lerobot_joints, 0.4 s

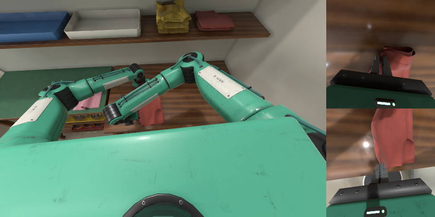R joints 74 -10 -110 99 63 -94 108, 374 132 854, 26 -22 -94, 8 -97 24, 2. L joints 61 24 -86 81 68 -73 48, 610 74 789, 1 -11 -99, -17 -98 11, 7. Torso joints 697. Base. Camera 119 -5 1467, 44 -5 -90, -11 -99 0
{"right_j1.pos": 74.4, "right_j2.pos": -10.4, "right_j3.pos": -109.7, "right_j4.pos": 98.7, "right_j5.pos": 62.9, "right_j6.pos": -94.2, "right_j7.pos": 108.4, "right_grip.pos": 2, "left_j1.pos": 61.4, "left_j2.pos": 24.0, "left_j3.pos": -85.7, "left_j4.pos": 80.8, "left_j5.pos": 67.9, "left_j6.pos": -72.8, "left_j7.pos": 47.7, "left_grip.pos": 7, "t1.pos": 696.8, "forward.pos": 0.0, "left.pos": 0.0, "turn_left.pos": 0.0}

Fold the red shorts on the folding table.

{"right_j1.pos": 77.2, "right_j2.pos": -4.9, "right_j3.pos": -108.4, "right_j4.pos": 106.5, "right_j5.pos": 64.8, "right_j6.pos": -95.2, "right_j7.pos": 109.7, "right_grip.pos": 0, "left_j1.pos": 61.7, "left_j2.pos": 25.2, "left_j3.pos": -83.6, "left_j4.pos": 86.0, "left_j5.pos": 66.2, "left_j6.pos": -70.9, "left_j7.pos": 51.9, "left_grip.pos": 7, "t1.pos": 696.8, "forward.pos": 0.0, "left.pos": 0.0, "turn_left.pos": 0.0}
